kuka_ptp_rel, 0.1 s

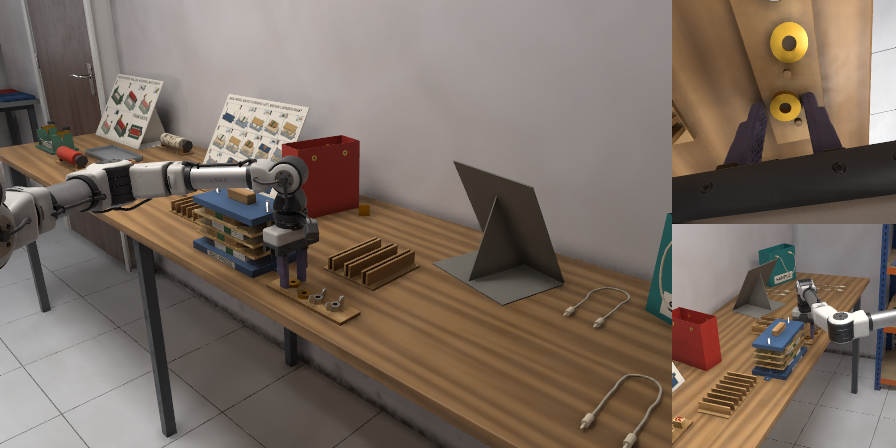R joints -31 84 86 95 -86 -94 -146, 752 -154 23, -2 -2 -100, -99 14 1, 36. Torso joints 555. Base. Camera -11 -850 550, 74 56 -37, 60 -80 -1

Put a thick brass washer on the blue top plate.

GRIP(0.0)
